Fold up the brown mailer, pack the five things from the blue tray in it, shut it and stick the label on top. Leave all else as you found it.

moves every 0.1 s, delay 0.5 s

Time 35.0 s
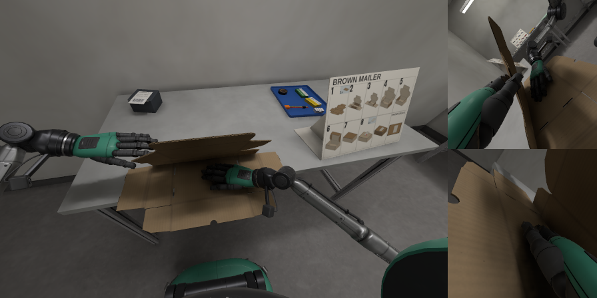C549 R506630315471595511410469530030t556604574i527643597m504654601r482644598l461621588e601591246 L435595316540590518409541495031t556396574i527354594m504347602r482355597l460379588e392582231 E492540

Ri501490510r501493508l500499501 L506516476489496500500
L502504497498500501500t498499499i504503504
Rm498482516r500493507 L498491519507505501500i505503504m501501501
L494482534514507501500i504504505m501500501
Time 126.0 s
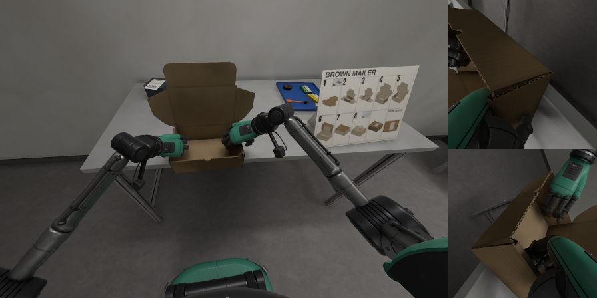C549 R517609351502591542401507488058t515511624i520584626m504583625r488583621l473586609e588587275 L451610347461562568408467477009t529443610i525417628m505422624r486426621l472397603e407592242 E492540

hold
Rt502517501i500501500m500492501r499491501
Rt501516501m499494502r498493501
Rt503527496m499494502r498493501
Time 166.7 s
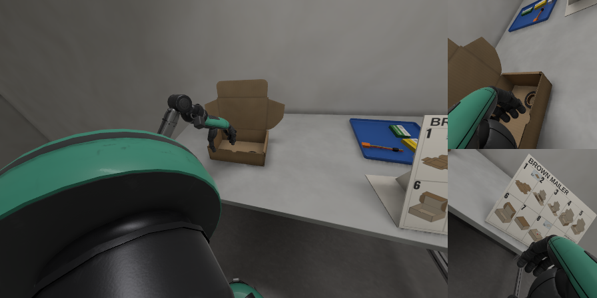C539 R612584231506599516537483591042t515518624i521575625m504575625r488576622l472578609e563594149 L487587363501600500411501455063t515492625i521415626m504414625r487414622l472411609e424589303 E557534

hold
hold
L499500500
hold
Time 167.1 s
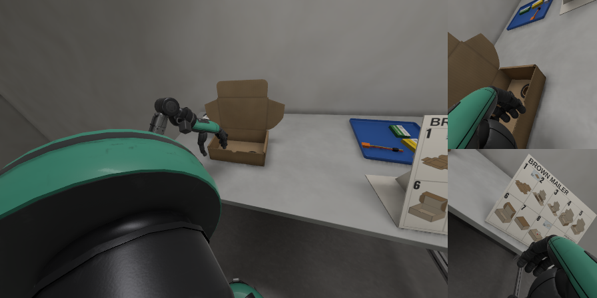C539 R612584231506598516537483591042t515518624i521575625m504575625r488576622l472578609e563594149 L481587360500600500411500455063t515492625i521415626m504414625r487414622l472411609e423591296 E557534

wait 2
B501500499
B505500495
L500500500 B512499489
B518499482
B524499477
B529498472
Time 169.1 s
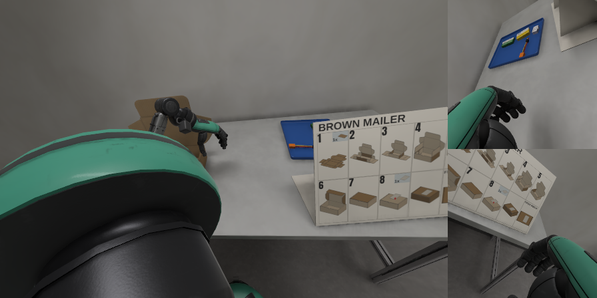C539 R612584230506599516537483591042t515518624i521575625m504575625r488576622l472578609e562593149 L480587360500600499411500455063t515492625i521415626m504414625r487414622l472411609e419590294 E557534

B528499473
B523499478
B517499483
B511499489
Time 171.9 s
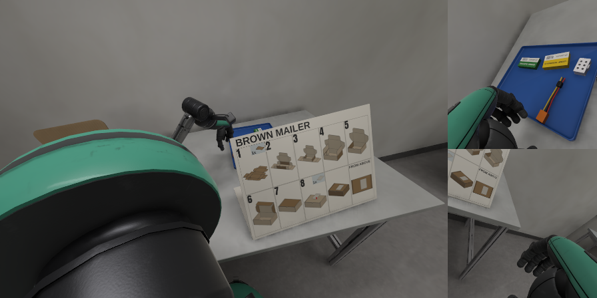C539 R612584231506599516537483591042t515518624i521575625m504575625r488576622l472578609e563594149 L491592373500600499451499413042t515482624i521424626m504424625r487423622l473421609e427590304 E557534

L509504511500485500500
L507503509501488500500
L504502505501493500500
hold
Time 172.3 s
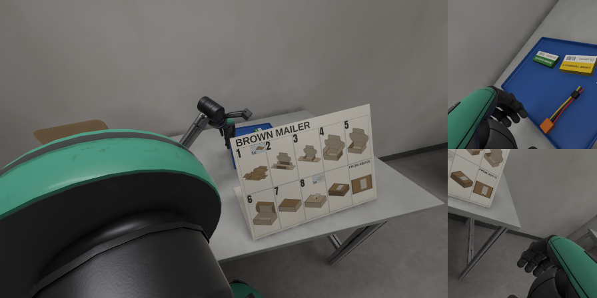C539 R612584231506598516537483591042t515518624i521575625m504575625r488576622l472578609e563594149 L496594379500600499478499402044t515483624i521424626m504424625r487423622l473421609e430589310 E557534

hold
hold
Lt500501500i500498500
Lt500507501i501491501m500495501r500506498l500501500
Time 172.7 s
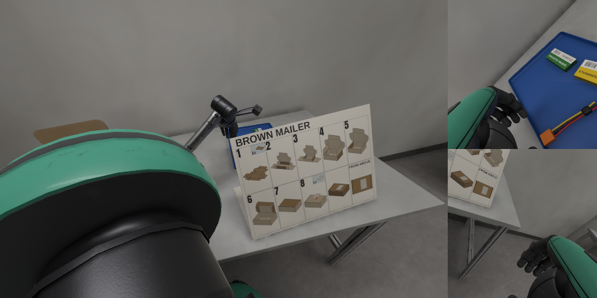C539 R612584231506599516537483591042t515518624i521575625m504575625r488576622l472578609e563594149 L499596383500600500497500400044t515483624i521424626m504424625r487423622l473421609e435587316 E557534

Lt500517501i501482501m501485502r501522487l502516497
Lt501522500i502475499m501476501r502533468l506535482
Lt501522498i502483498m502476499r502528453l506538460
Lt500514497i502489497r501514463l503522457
Lr501503482l500504472
Li500497499l500498489
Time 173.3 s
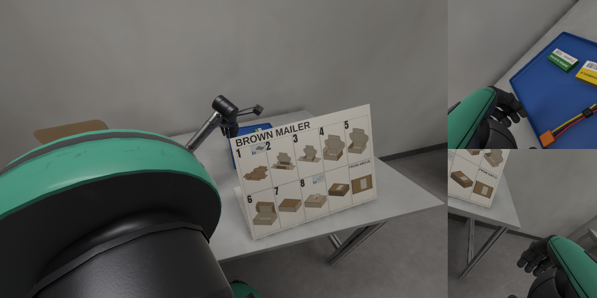C539 R612584231506599516537483591042t515518624i521575625m504575625r488576622l472578609e563594149 L500596384500600500499500400048t515484625i521421626m504423625r487425621l473421609e436587317 E557534

Lr501500498
Lr500500495l501500498
hold
Lr500500498
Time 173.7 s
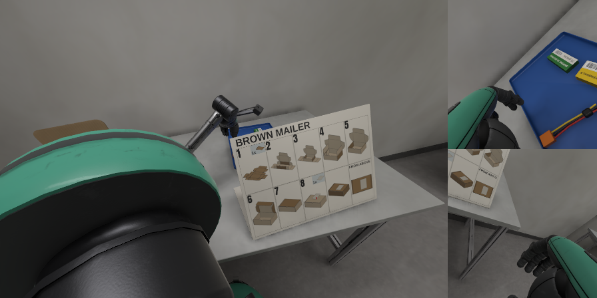C539 R612584231506599516537483591042t515518624i521575625m504575625r488576622l472578609e563594149 L500596384500600500499500400096t515510624i524397625m506396626r490460575l479463572e436587317 E557534

hold
hold
hold
hold
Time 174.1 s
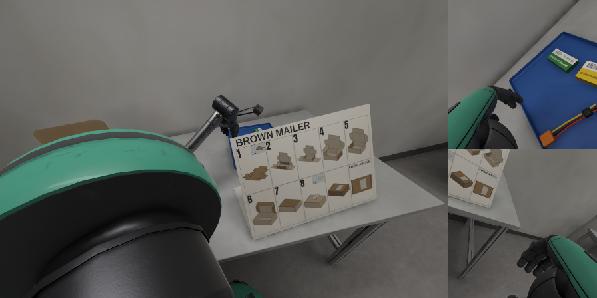C539 R612584231506599516537483591042t515518624i521575625m504575625r488576622l472578609e563594149 L500596384500600500499500400096t515512623i524394624m506394625r490460569l479461561e436587317 E557534

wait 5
L499511502500499500500t500489502i500510502m500506500
L499522504t500483502i500516502m500511500
L500530505499498500500t500484501i500515501m500512500e496504492
L502531504500498500500t500489500i500511500m500512500
L502528502t500489500i500510500m500512500
L501523500t500492500i500511500m500512500
L500520500t500494500i500510500m500512500
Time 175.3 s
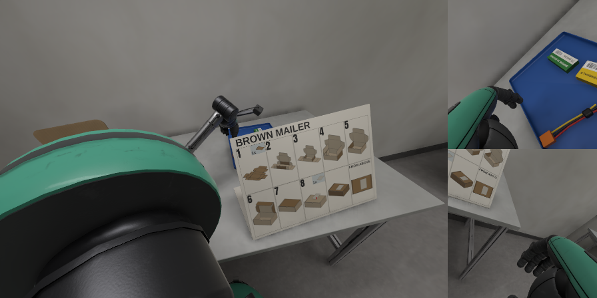C539 R612584231506598516537483591042t515518624i521575625m504575625r488576622l472578609e563594149 L499597384500600500499500400096t515510623i524396625m506395625r490460567l479461560e436588316 E557534

L500517500t500497500i500504500m500505500
L500510500t500497500i500503500m500505500
Lt500497500m500503500
Lt500501500m500501500r500500499
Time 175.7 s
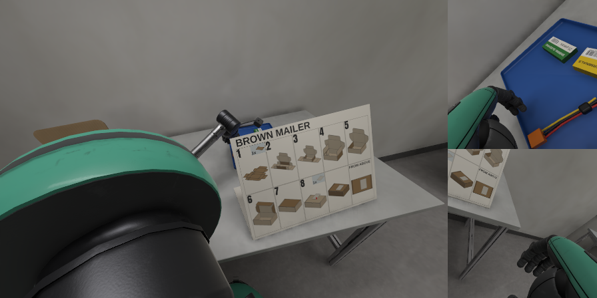C539 R612584231506599516537483591042t515518624i521575625m504575625r488576622l472578609e563594149 L500609385500600500502500400067t515493624i523413626m506409625r490460567l479461560e435590313 E557534

Lt500496499i500503499m500502499l500500499
Lt500498500i500500499m500501500l500500499
Lt500496500i500501500m500502500
Lt500497500i500504500m500504500l500500501
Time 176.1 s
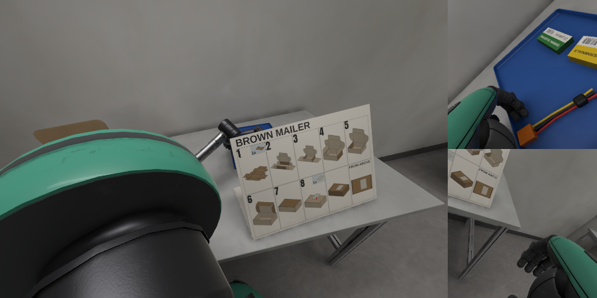C539 R612584231506599516537483591042t515518624i521575625m504575625r488576622l472578609e563594149 L500617386500600500502500400049t515486625i523423626m506421625r490460567l479461560e434591310 E557534

Lt500495500i500504500m500505500
Li500505500m500505500
Lt500496500i500504500m500504500
Lt500496500i500504500m500504500
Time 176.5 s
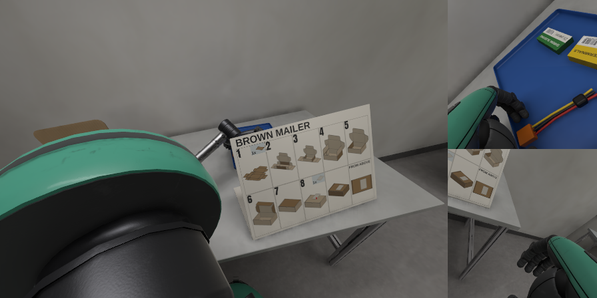C539 R612584231506599516537483591042t515518624i521575625m504575625r488576622l472578609e563594149 L500617386500600500502500400042t515482624i523426625m506425625r490460566l479461559e434591310 E557534

Lt500496500i500504500m500504500
Lt500496500i500504500m500504500
Lt500496500i500504500m500504500
Lt500496500i500504500m500504500
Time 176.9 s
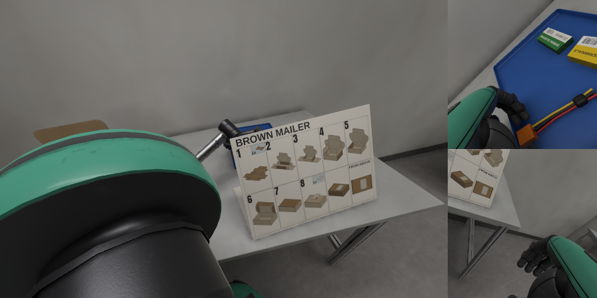C539 R612584231506599516537483591042t515518624i521575625m504575625r488576622l472578609e563594149 L500617386500600500502500400032t515477624i523430625m506430625r490460566l479461560e434591310 E557534

Lt500495500i500504500m500504500
Lt500499500i501500500m501500500
Lt500493498i500502499m500502499l500500499
Lt501486496i499505498m500505497r500500497l501500497
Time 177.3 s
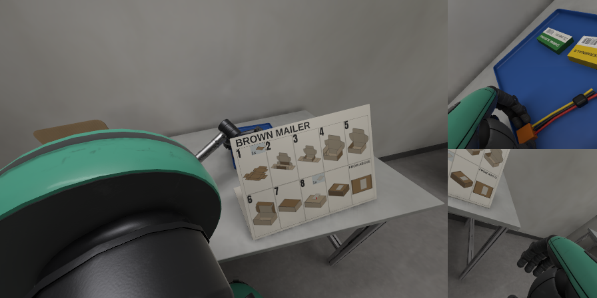C539 R612584231506599516537483591042t515518624i521575625m504575625r488576622l472578609e563594149 L500617386500600500502500400023t515473624i523435625m506435625r490460566l479461560e434591310 E557534

Lt501483494i498508497m499508496
Lr500500497l501500497
Lt501484495i499509497m499509497r500500497l501500497
Li499509498r500500497
Lr500500497l500500498
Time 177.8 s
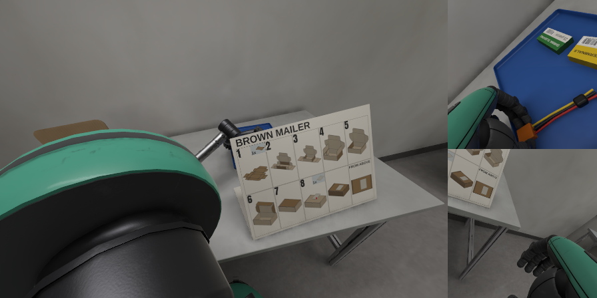C539 R612584231506599516537483591042t515518624i521575625m504575625r488576622l472578609e563594149 L500617386500600500502500400020t515471625i524437625m507436625r490460566l479461560e434591310 E557534

Lm500508497r500500497l500500498
hold
Lr499499498l500499498
L500493500
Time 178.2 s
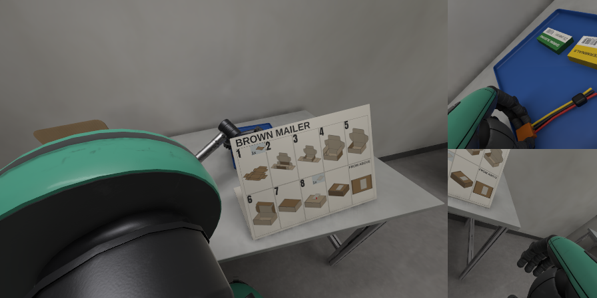C539 R612584231506599516537483591042t515518624i521575625m504575625r488576622l472578609e563594149 L500617386500600500502500400017t515470624i523438625m506437625r491460562l479461556e434591310 E557534

L500482500
L500468500
L500458500r500498499l500499499
L500453497e503488518
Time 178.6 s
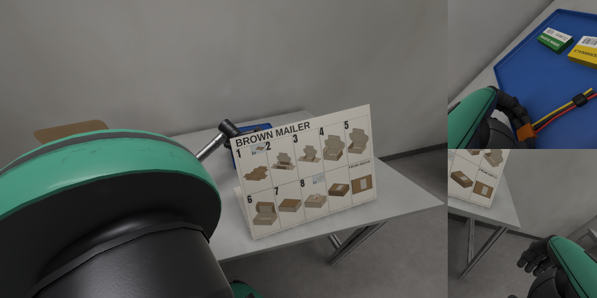C539 R612584231506599516537483591042t515518624i521575625m504575625r488576622l472578609e563594149 L500617386500600500502500400017t515470624i524438625m506438625r491461559l479461553e434591310 E557534

L497451491499502500500
L490459481499505500500
L482474470500508500500t502484495r500499499l500499499
L479489465500510500500
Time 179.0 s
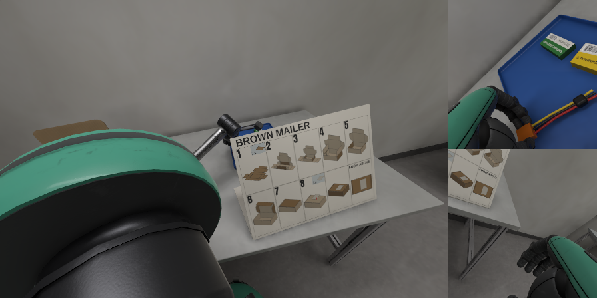C539 R612584231506599516537483591042t515518624i521575625m504575625r488576622l472578609e563594149 L500612385500600500502500400017t515470624i524438625m506438625r490460557l479460552e435590312 E557534

L480496467499509500500
L486500477499506501500
hold
L499501498
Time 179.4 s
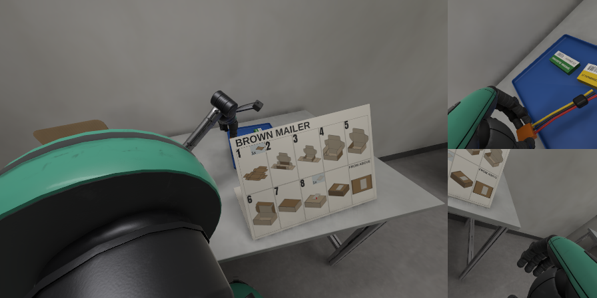C539 R612584231506599516537483591042t515518624i521575625m504575625r488576622l472578609e563594149 L499592383501600500500500400017t515470624i524438625m506438625r490458556l478459551e435586317 E557534

hold
L500500500
hold
hold
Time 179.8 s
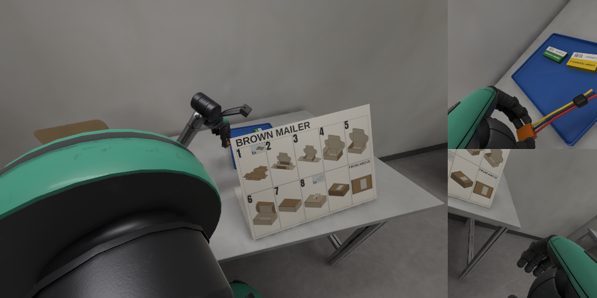C539 R612584231506598516537483591042t515518624i521575625m504575625r488576622l472578609e563594149 L491588369501600500486500401017t515470624i524438625m506438625r490457556l478458550e430591307 E557534

L501500500
hold
hold
hold
B497500503
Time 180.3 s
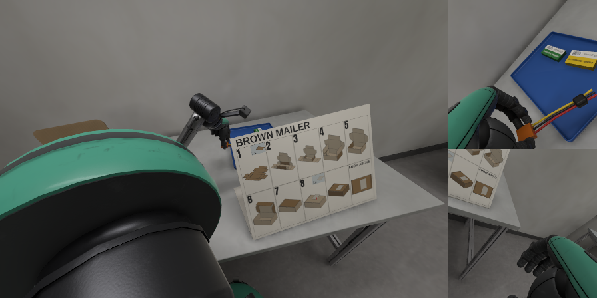C539 R612584231506598516537483591042t515518624i521575625m504575625r488576622l472578609e563594149 L491588368500600500486500401017t515470624i524438625m506438625r490457556l478458550e430591307 E557534

B489500511
B477500523
B464500536
B453500546
B445499555
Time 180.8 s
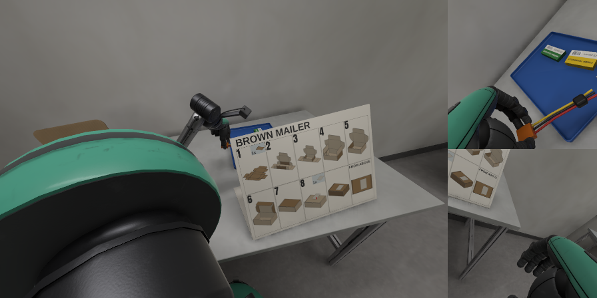C539 R612584231506599516537483591042t515518624i521575625m504575625r488576622l472578609e563594149 L491588368500600500486500401017t515470624i524438625m506438625r490457556l478458550e430591307 E557534

B439499561
B435498565
B434498566
B436498564
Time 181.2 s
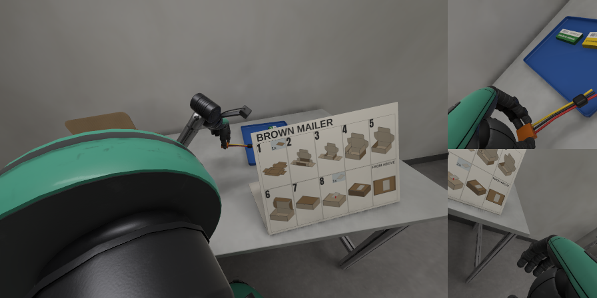C539 R612584230505599516537483592042t515518624i521575625m504575625r488576622l472578609e563593149 L491588368499600499486499401017t515470624i524438625m506438625r490457556l478458550e433590309 E557534

B441499559
B448499552
B457500543
B468500532
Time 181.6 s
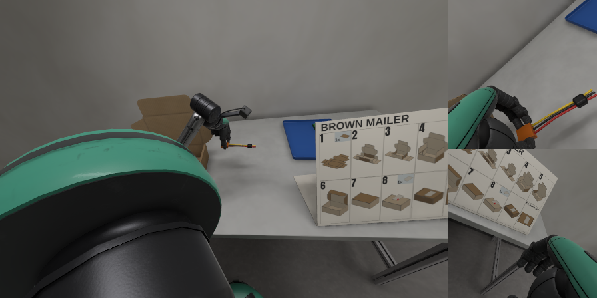C539 R612584230506599516537483592042t515518624i521575625m504575625r488576622l472578609e564593149 L491588368500600499486499401017t515470624i524438625m506438625r490457556l478458550e435591310 E557534

B480500520
hold
hold
hold
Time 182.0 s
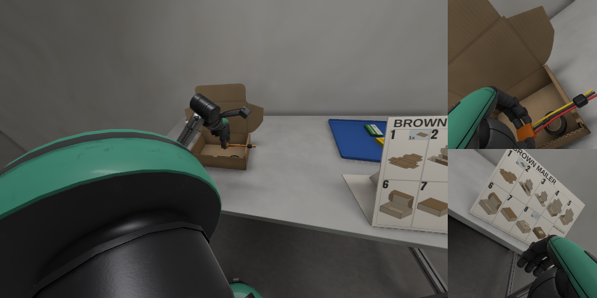C539 R612584231506598516537483591042t515518624i521575625m504575625r488576622l472578609e565594149 L491588368500600500486500401017t515470624i524438625m506438625r490457556l478458550e434591309 E557534

hold
hold
hold
hold
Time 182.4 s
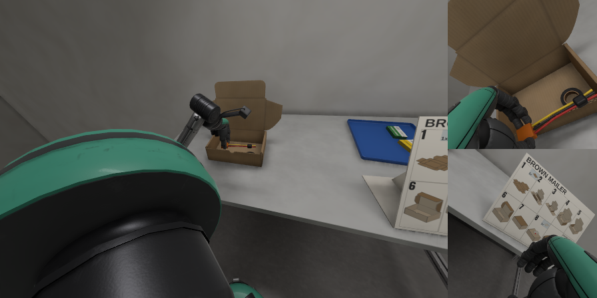C539 R612584231506598516537483591042t515518624i521575625m504575625r488576622l472578609e564594150 L491588368500600500486500401017t515470624i524438625m506438625r490457556l478458550e431591307 E557534

hold
L504500514500502500500
L508499528500504500500
L512500540500506500500
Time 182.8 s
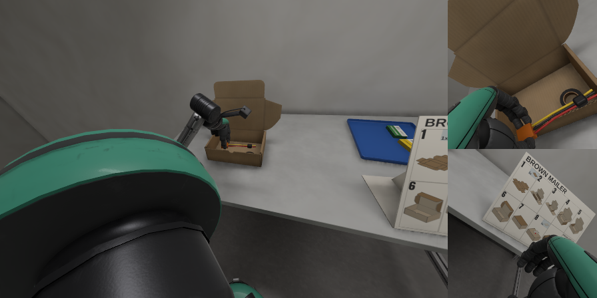C539 R612584231506598516537483591042t515518624i521575625m504575625r488576622l472578609e563594149 L491588368500600500486500401017t515470624i524438625m506438625r490457556l478458550e430591307 E557534

L514501546500507500500
L514501549500507499500
L513504548501507499500
L510516538501506499500
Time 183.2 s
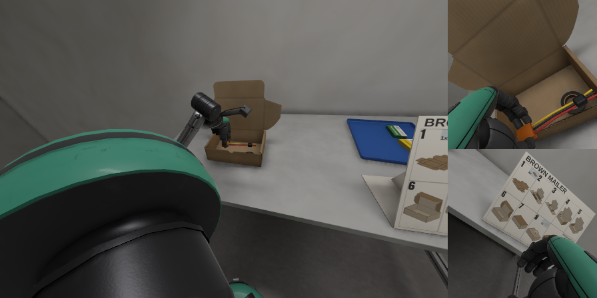C539 R612584231506598516537483591042t515518624i521575625m504575625r488576622l472578609e563594149 L491588370500600500485500401017t515470624i524438625m506438625r490457556l478458550e430590308 E557534

L506530525501504499500
L502539513
L500544505
L499542501e496511486
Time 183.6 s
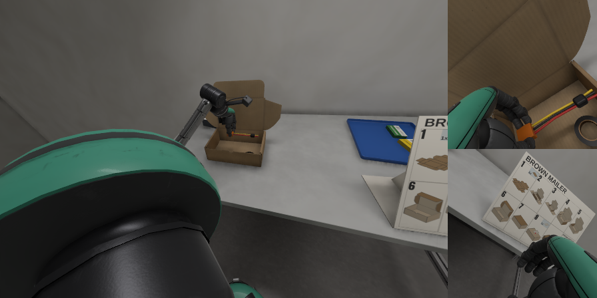C539 R612584231506599516537483591042t515518624i521575625m504575625r488576622l472578609e563594149 L497589391500600498474498403017t515470624i524438625m506438625r490457556l478458550e435584319 E557534

L499536499
L499527499
L500519499
L500509500
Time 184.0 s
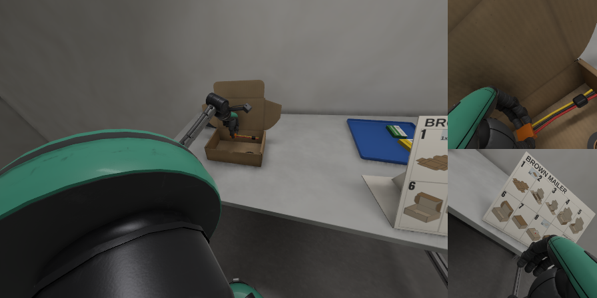C539 R612584231506599516537483591042t515518624i521575625m504575625r488576622l472578609e563594149 L500599400500600499470499405017t515470624i524438625m506438625r490457556l478458550e437583322 E557534

hold
hold
hold
hold
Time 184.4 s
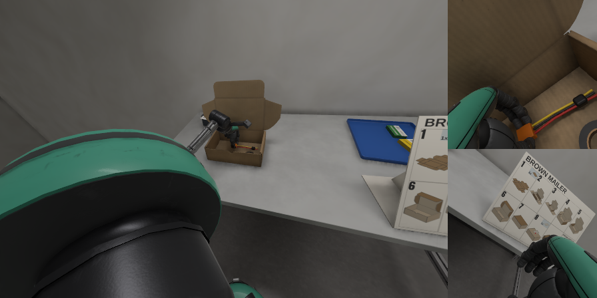C539 R612584231506599516537483591042t515518624i521575625m504575625r488576622l472578609e563594149 L499616400500600499470499405017t515470624i524438625m506438625r490457556l478458550e436588316 E557534

hold
L499499500
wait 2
Lt502484496i499509497
hold
Lt501488497i499507498m500506498
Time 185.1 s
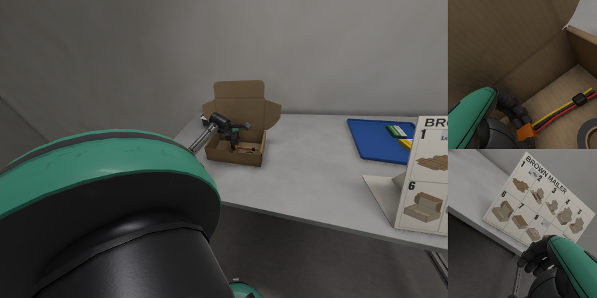C539 R612584231506599516537483591042t515518624i521575625m504575625r488576622l472578609e563594149 L499617400500600499470500405017t515470624i524438625m506438625r490457556l478458550e436588316 E557534

Lt500496499i499502500m500502500
Lt500500499i500499500m500499500
Lt500501500i500499500m500499500
Lt500501500i500498500m500498500
Lt500502500i500497500m500497500
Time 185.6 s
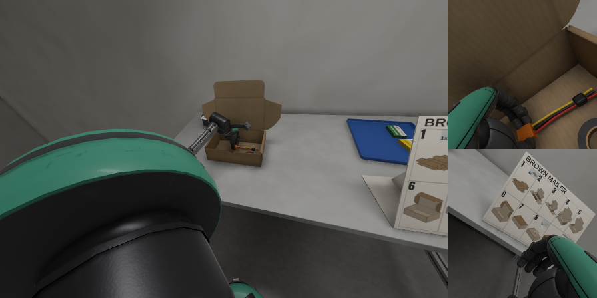C539 R612584231506599516537483591042t515518624i521575625m504575625r488576622l472578609e563594149 L499617400500600499470499405017t516470624i524438625m506438625r490457556l478458550e436588316 E557534

Lt500505500i500493500m500494500r500501502l500501501
Lt500507500i500492500m500493500r500503503l501503503
Lt500505500m500494500r500502506l500501504
Lr500501504l501501506
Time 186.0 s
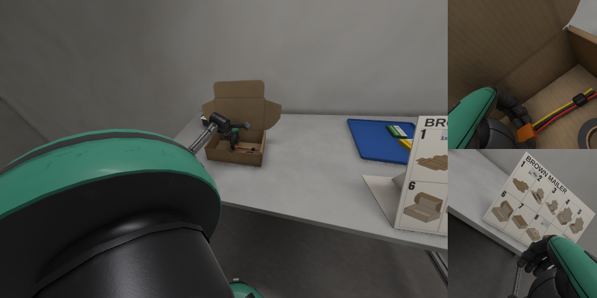C539 R612584231506599516537483591042t515518624i521575625m504575625r488576622l472578609e563594149 L499617401500600499470500405020t515472624i524437626m507436625r490457556l478458550e436588316 E557534

Lr500500503l501501505
Lr500499504l501501504
L500498500
L500485500r500500502l500500502
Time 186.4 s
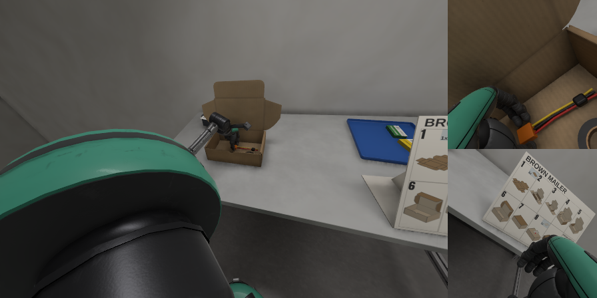C539 R612584231506599516537483591042t515518624i521575625m504575625r488576622l472578609e563594149 L499617401500600499470500405031t515476624i524430626m507431625r490459557l478459552e436588316 E557534

L500470501r500500502l500500501
L500456501
L500449499500501500500
L496450492500503500500
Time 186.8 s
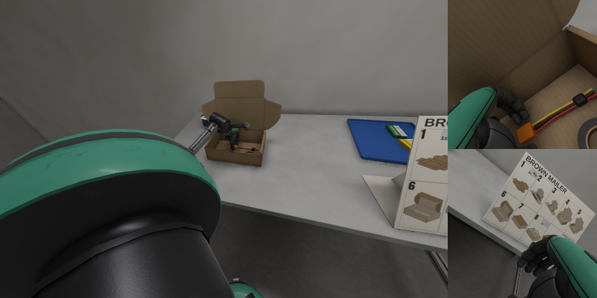C539 R612584231506599516537483591042t515518624i521575625m504575625r488576622l472578609e563594149 L499617401500600499470500405036t515479624i524428626m507428625r490460563l479461558e436588316 E557534

L491457482500506500500
L484473468500510500500
L478489457499513501500
L475498452499515501500
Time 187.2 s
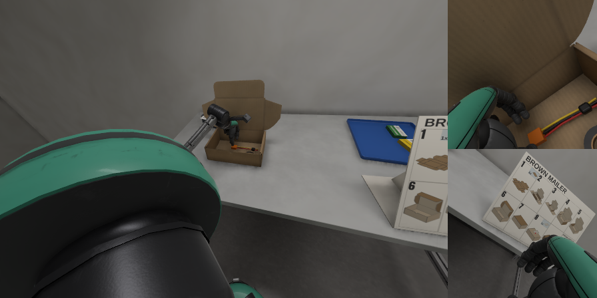C539 R612584231506599516537483591042t515518624i521575625m504575625r488576622l472578609e563594149 L499606401500600500470500405037t515479624i524428626m507427625r490459566l479461560e436586319 E557534

L475500452499516500500
L476501453499516500500
L477501455499515501500
L480501461499513501500
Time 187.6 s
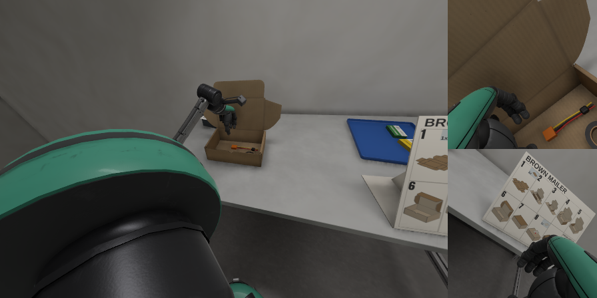C539 R612584231506599516537483591042t515518624i521575625m504575625r488576622l472578609e563594149 L497589396501600501464501407037t515479624i524427626m507427625r490459566l479461560e434583319 E557534

L484501469499510500500
L491501482499506500500
hold
hold
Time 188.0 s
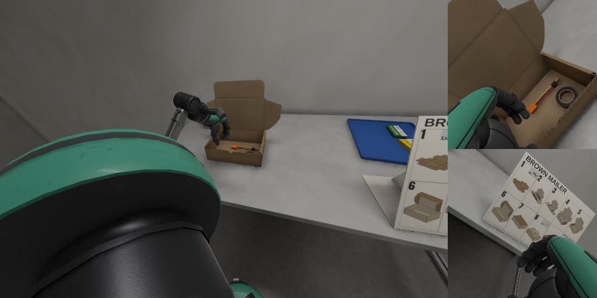C539 R612584231506599516537483591042t515518624i521575625m504575625r488576622l472578609e563594149 L486588373501600501442501418037t515479624i524427626m507427625r490459566l479461560e428591303 E557534

hold
hold
B503500497
B508500492
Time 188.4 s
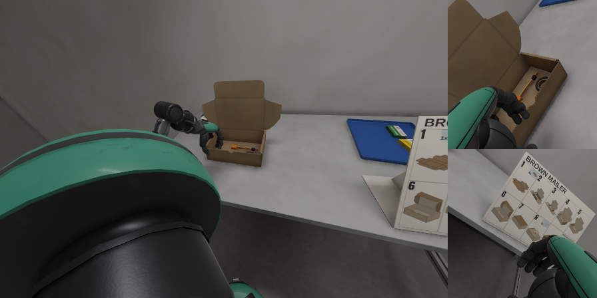C539 R612584231506598516537483591042t515518624i521575625m504575625r488576622l472578609e563594149 L479588360500600501431501428037t515479624i524427626m507427625r490459566l479461560e426595292 E557534

B515499485
B521499480
B527499474
B532498469
